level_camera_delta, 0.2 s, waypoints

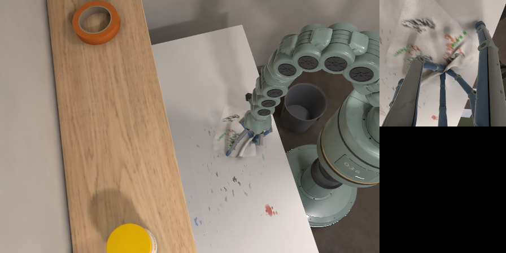R 158 1331 457, -2 100 -7, 80 -2 -60, 4, tips 0 -4 186, 115 -37 183, 6 9 189, -6 9 189, -113 -37 185. Camera 1341, -6 93 35, 100 6 0

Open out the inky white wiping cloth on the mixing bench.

R501501501501500499496t500503500i494502503m496495498r504495498l504501502
